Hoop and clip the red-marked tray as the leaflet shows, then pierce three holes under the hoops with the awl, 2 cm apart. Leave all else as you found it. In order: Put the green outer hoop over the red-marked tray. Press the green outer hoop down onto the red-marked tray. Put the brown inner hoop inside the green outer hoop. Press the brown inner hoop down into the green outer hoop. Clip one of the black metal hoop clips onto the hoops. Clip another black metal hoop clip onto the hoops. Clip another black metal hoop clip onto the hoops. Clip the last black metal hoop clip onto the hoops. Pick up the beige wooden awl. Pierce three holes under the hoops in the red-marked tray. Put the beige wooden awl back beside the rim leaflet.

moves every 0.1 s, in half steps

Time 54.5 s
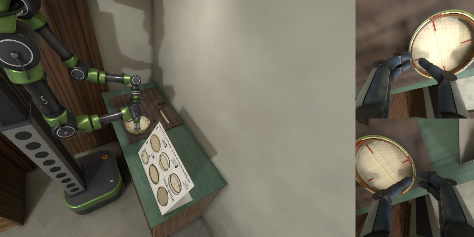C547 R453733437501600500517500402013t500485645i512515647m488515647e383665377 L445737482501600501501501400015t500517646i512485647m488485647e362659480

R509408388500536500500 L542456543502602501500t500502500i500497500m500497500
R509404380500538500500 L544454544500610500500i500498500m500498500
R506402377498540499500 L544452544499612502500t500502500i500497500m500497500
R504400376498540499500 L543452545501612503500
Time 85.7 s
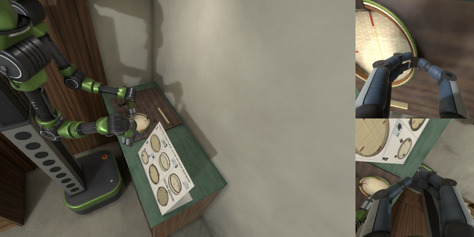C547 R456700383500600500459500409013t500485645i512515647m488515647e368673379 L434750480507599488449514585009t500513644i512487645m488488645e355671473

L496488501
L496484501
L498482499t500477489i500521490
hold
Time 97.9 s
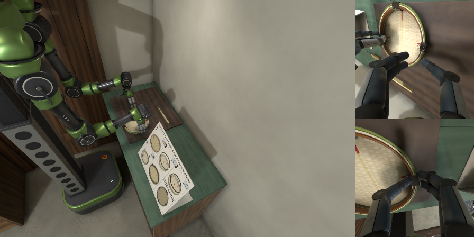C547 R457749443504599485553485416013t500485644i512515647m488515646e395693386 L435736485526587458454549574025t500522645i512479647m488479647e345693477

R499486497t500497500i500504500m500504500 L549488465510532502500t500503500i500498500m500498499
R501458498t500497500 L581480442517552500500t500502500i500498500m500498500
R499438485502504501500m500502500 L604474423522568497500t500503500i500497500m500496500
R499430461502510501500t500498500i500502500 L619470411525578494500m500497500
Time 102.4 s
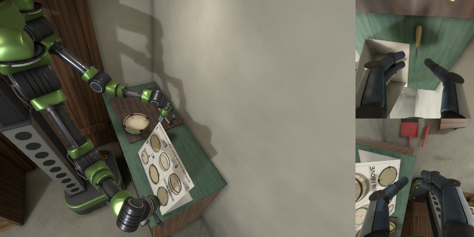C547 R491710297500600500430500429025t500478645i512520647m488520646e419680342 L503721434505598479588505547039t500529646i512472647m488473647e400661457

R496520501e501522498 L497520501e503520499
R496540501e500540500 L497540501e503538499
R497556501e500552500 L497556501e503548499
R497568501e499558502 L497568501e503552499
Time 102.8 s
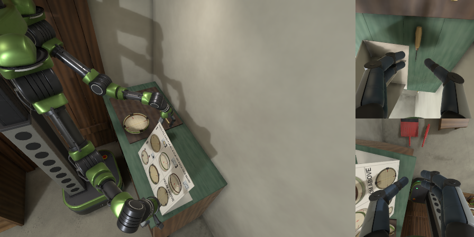C547 R491716297500600500430500429025t500478645i512520647m488520646e419685342 L503726434505598479588505547039t500529646i512472647m488473647e400666457

R497564501e500558500 L497564501e503554499
R497562501e500558500 L496562501e503554499
R498554499e503556499 L496556501e503554499
R497554501e503556499 L496556501e503554499
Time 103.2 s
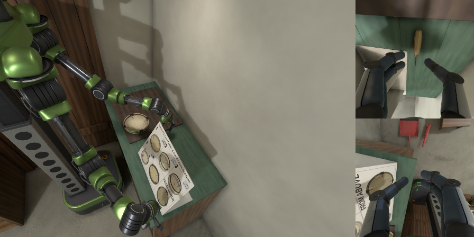C547 R491727297500600500430500429025t500478645i512520647m488520646e418695342 L503737434505598479588505547039t500529646i512472647m488473647e400676457

R497550501e503556499 L497552501e503554499
R497542501e503554497 L497542501e503556499
R497526501e503538497 L497526501e503540499
hold
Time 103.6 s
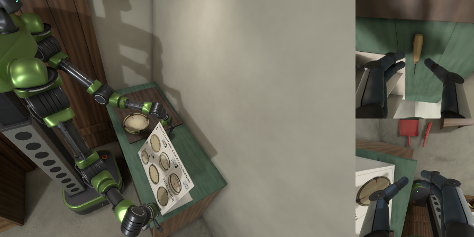C547 R491735297500600500430500429025t500478645i512520647m488520646e419704342 L503745434505598479588505547039t500529646i512472647m488473647e400685457

hold
hold
L497520503
L496540505
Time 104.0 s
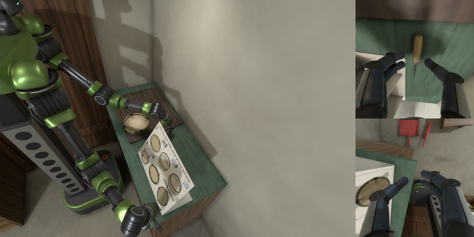C547 R491735297500600500430500429025t500478645i512520647m488520646e419705342 L503746434505598479588505547039t500529646i512472647m488473647e400686457

R498500499 L496554505
L496552505t500495500i500505500m500504500
L497540503m500505500
L496524501t500495500i500505500m500505500
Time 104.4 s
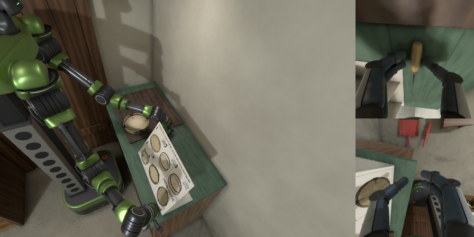C547 R491735297500600500430500429025t500478645i512520647m488520646e419705341 L503755435505598479588506547034t500526646i512475647m488475647e401685457

L496510501t500495500i500506500m500505500
Lt500495500i500506500m500505500
Lt500495500m500505500
Lt500495500i500506500m500505500
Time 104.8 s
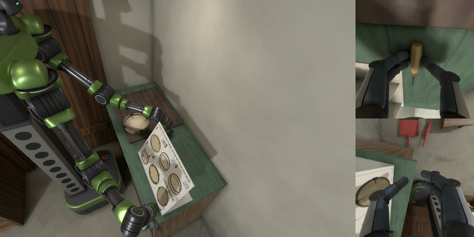C547 R491735297500600500430500429025t500478645i512520647m488520646e419705341 L503755435505598479588505547023t500520646i512479647m488481647e401684457

Lt500495500m500505500
R498498506i500501500m500501500 L497500501t500495500i500506500m500505500
R491498518500496500500 L497476501t500500499i500506500m500501500
R481500536501490498500t500498500i500502500m500502500 L495448502t500498499i500502499m500502499
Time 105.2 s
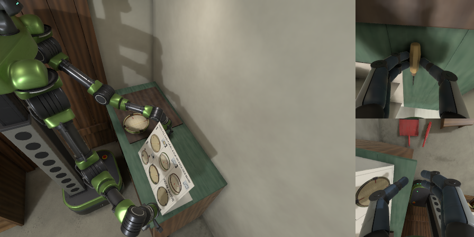C547 R491735298500600500430500429025t500478645i512521647m488520646e419705342 L503755435505598479588506547019t500518646i512482648m488483648e401684457

R465500568499480496500i500501500 L488418509t500485494i500510496m500512496
R448500596498472493500t500498500i500502500m500502500 L474408518501498498500t500472486i500519491m500521490
R437502620492466487500 L446428542503494499500t500465479i500527487m500528486
R434504629487464478500t500498500i500502500m500503500 L419458566502490501500t500467480
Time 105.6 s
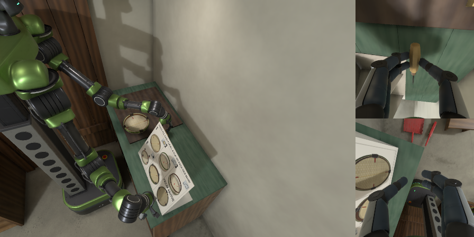C547 R484735311504600498440501420029t500476645i512523647m488522646e411711351 L500742438506598480588504548015t500515644i512483647m488484647e396690459

R436504634488464474500i500502500 L395482583501488503500t500468481m500528486
R439504633490464475500t500497500i500502500m500503500 L383492594503486503500t500469482
R441504634487464483500t500498500i500502500 L374496595503486503500
R443504635484464490500t500498500i500503500m500502500 L369496593503486503500
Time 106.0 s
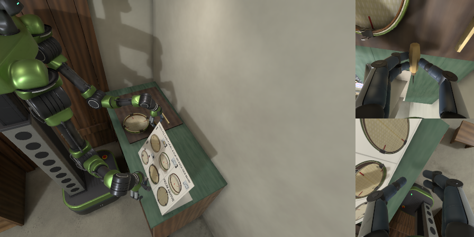C547 R475736333519598493458501409034t500474645i512525647m488525646e394718368 L483739452507598482584504554015t500515644i512483647m488484647e381704466

R444502637485462495500i500502500 L365496591503486503500
R447502636491462497500t500498500i500502500m500502500 L362494588503486503500
R448502637493462502500t500498500 L361496584503486503500
R452504638492464505500t500497500i500502500m500503500 L360496581503486503500
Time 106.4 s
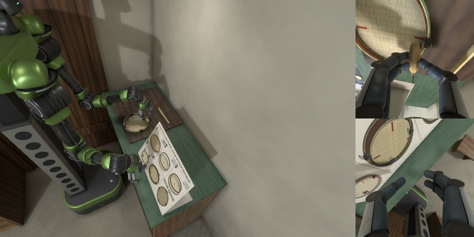C547 R467737355523597490479495402038t500472645i512527647m488527646e380720378 L461739467508598484579504561015t500515644i512482647m488484647e362714471

R457504642493464508500m500502500 L363498578502488505500
R461504643497464509500t500498500i500503500m500503500 L366500575502488505500
R465504645503462510500 L370502572502488505500
R467502645509462512500t500498500i500503500m500502500 L373504569503486503500
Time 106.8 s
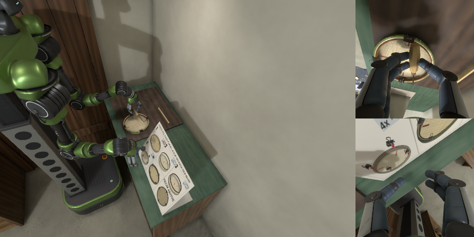C547 R460738379520597491500491400043t500469645i512529647m488530646e372719378 L439738479507599485575505566015t500515644i512482647m488484647e343719474

R470502647510462514500 L379506565503486503500
R474502648507462517500 L383508560503486503500
R477502651502462518500 L387508555503488503500
R481502653500462517500 L390506552503488503500
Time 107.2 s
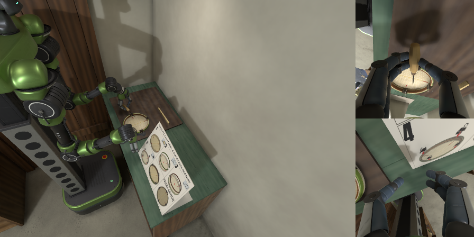C547 R456738403513599497522494403046t500468645i512531647m488531646e375719375 L419740490507599487569505572015t500515644i512482647m488484647e326720473

R482504655502464518500 L394504547503488503500
R484504656504464518500 L400504542502488505500t500470483i500528487
R488504657503462516500 L411518534502488505500
R492502657502462513500 L427532525
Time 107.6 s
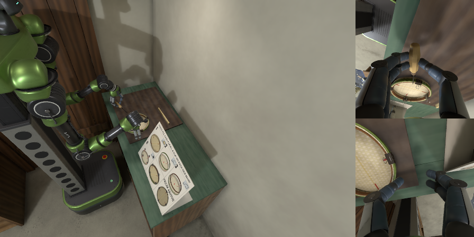C547 R453739429504600498542497409046t500468645i512531647m488531646e388719379 L403741497506599489564505577015t500515644i512483647m488484647e312718469

R492502657501462509500 L452548515502494501500
R492502650502466505500 L472550507
R492500627503472503500 L487538502
R494500593504478501500 L494520500
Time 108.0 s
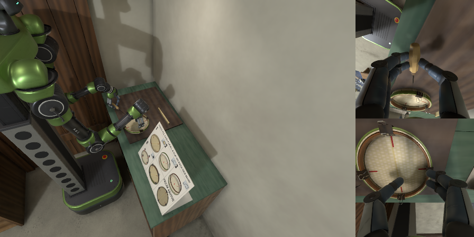C547 R452740453501600499560498420046t500468645i512531647m488531646e399717390 L397748499506599489562505578015t500515644i512483647m488484647e304716465

R497498554
R497498525
R499498508
hold
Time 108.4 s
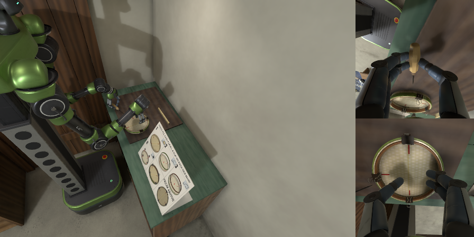C547 R451740460500600500564500423046t500468645i512531647m488531646e402716394 L397749499506599490562505578015t500515644i512483647m488484647e303715465

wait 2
Li500528486m500529485
R501498498 L501500498
R501500496
L501500498
hold
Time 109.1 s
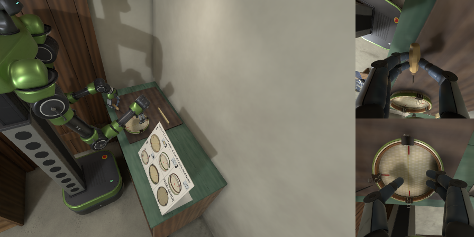C547 R452740460500600500564500423046t500468645i512531647m488531646e402716394 L397750499506599490562505578015t500515644i512483647m488484647e304716465

hold
R499522497
R499546497
R497564497
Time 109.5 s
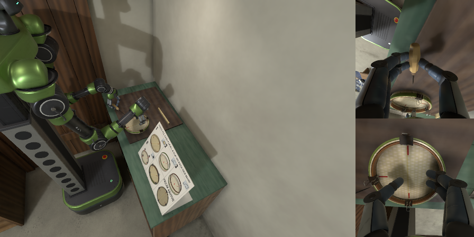C547 R452744460500600500564500423046t500468645i512531647m488531646e402716393 L397750499506599490562505578015t500515644i512483647m488484647e304716465

R497564497
R497552497
R499538497
R498528499
